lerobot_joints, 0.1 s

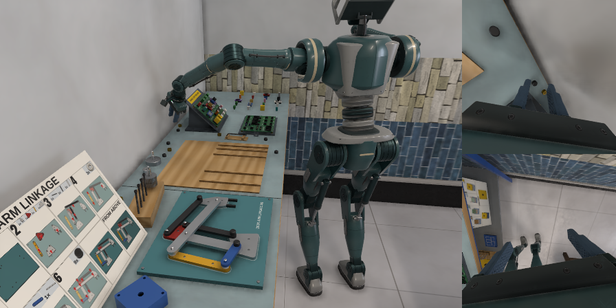R joints 89 43 -75 80 -93 103 -143, 537 -265 241, 0 0 -100, 0 -100 0, 110. L joints 45 103 -85 63 -44 35 -121, 280 788 102, 44 21 -87, 76 42 49, 34. Torso joints 428. Base. Camera -1372 794 652, 89 -16 -42, -18 -98 -1
{"right_j1.pos": 88.5, "right_j2.pos": 42.6, "right_j3.pos": -75.5, "right_j4.pos": 80.0, "right_j5.pos": -93.5, "right_j6.pos": 103.1, "right_j7.pos": -143.2, "right_grip.pos": 100, "left_j1.pos": 45.4, "left_j2.pos": 102.5, "left_j3.pos": -84.8, "left_j4.pos": 62.6, "left_j5.pos": -43.6, "left_j6.pos": 35.0, "left_j7.pos": -120.7, "left_grip.pos": 31, "t1.pos": 428.0, "forward.pos": 0.0, "left.pos": 0.0, "turn_left.pos": 0.0}

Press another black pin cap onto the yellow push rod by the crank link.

{"right_j1.pos": 88.5, "right_j2.pos": 42.6, "right_j3.pos": -75.5, "right_j4.pos": 80.0, "right_j5.pos": -93.5, "right_j6.pos": 103.1, "right_j7.pos": -143.2, "right_grip.pos": 100, "left_j1.pos": 47.7, "left_j2.pos": 102.3, "left_j3.pos": -91.6, "left_j4.pos": 62.8, "left_j5.pos": -30.5, "left_j6.pos": 30.5, "left_j7.pos": -114.1, "left_grip.pos": 31, "t1.pos": 428.0, "forward.pos": -0.1, "left.pos": -0.2, "turn_left.pos": 0.0}
